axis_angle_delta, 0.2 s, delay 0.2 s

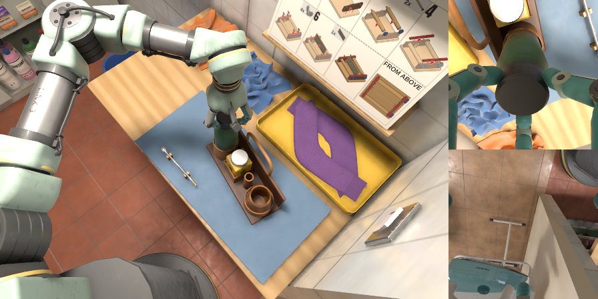R 381 -410 283, 0 0 -100, 0 100 0, 142, tips 0 -82 147, 71 41 147, -71 41 147. L 471 394 232, 0 1 -100, -93 -36 0, 45, tips 0 29 145, 27 -15 146, -27 -15 146. Base. Camera 331 43 891, 14 38 -92, 93 -36 0

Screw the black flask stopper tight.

right position: 0.1 0.1 0.0; rotation: 0.61 0.79 -0.05 0.1
left position: 0.1 0.0 0.1; rotation: -0.03 -0.02 1.00 22.7; gripper: 5.3; thumb: 0.0 0.5 0.0; index: 0.4 -0.2 0.0; middle: -0.4 -0.3 0.0
base: 0.0 0.0 0.0
